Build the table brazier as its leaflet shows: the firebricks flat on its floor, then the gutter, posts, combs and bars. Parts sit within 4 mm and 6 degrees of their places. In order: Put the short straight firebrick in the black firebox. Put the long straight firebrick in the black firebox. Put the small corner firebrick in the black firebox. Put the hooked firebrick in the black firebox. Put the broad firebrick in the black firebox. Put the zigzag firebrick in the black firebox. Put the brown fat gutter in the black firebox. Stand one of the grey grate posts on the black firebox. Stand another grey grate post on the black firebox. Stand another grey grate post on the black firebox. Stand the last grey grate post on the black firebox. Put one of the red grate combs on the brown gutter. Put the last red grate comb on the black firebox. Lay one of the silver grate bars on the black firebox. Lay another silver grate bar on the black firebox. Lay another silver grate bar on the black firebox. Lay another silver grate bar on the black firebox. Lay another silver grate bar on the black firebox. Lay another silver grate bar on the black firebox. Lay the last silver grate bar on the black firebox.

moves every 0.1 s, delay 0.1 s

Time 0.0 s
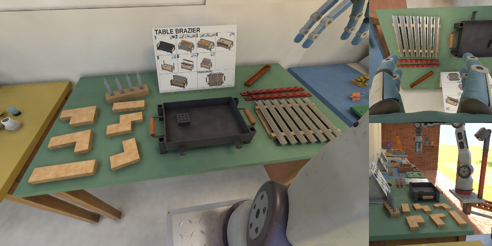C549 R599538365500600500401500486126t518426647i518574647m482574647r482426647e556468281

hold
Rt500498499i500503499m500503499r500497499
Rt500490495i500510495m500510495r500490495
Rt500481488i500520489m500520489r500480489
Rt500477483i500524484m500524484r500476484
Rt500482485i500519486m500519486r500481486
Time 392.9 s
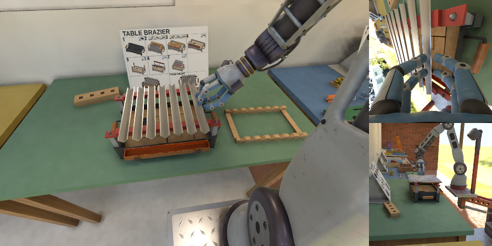C549 R516583352430571491570571510011t518486646i518513647m482513646r482487647e550470293

R516485501500500497500t500499500i500502500m500502500r500498500
R518484502500500496500t500497500i500504500m500504500r500496500
R519483502500500495500t500498500i500502500m500502500r500498500
R518482502501500494500t500495500i500505500m500505500r500495500
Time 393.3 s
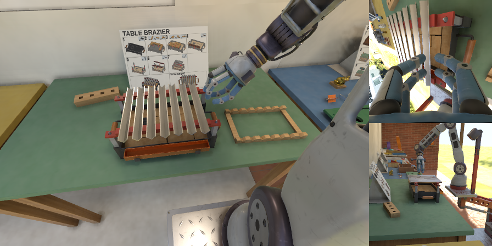C549 R523576352433574491573567510018t518483646i518517647m482517646r482483647e550469288

R517482502501499494500t500499500i500502500m500501500r500499500
R517483502500499494500t500496500i500504500m500504500r500496500
R518483503500500494500t500498500i500502500m500502500r500498500
R518483504501500494500t500495500i500505500m500505500r500495500
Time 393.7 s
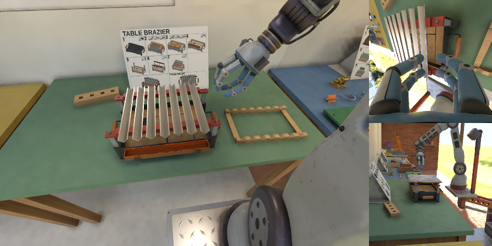C549 R531569353440580491579561511026t518479646i518521647m482521646r482479647e550467282

R518483504501500494500t500499500i500502500m500502500r500498500
R517483504501500494500t500496500i500504500m500504500r500496500
R517484502500500494500t500499500i500502500m500502500r500498500
R518484502500500494500t500495500i500505500m500505500r500495500
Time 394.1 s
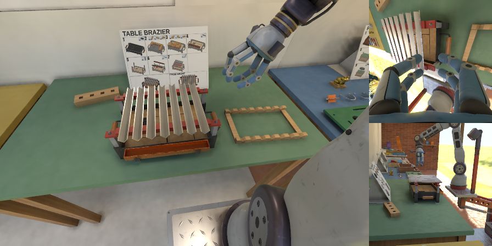C549 R539562355447585493584553512033t518475646i518525647m482525647r482475647e550466278

R519483502501500494500t500499500i500501500m500502500r500498500
R518482502501500494500t500496500i500504500m500504500r500496500
R516483502500500494500t500499500i500501500m500501500r500499500
R513487502500500495500t500495500i500505500m500504500r500496500
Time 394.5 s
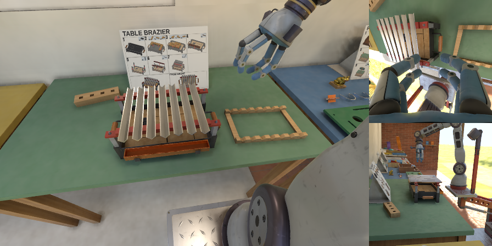C549 R547555355455589494588546512040t518472647i518528647m482528647r482472647e549466275

R509492501500500497500t500493500i500507500m500507500r500493500
R505496501t500490500i500510500m500510500r500490500
Rt500490500i500511500m500511500r500489500
Rt500489500i500512499m500512500r500488499
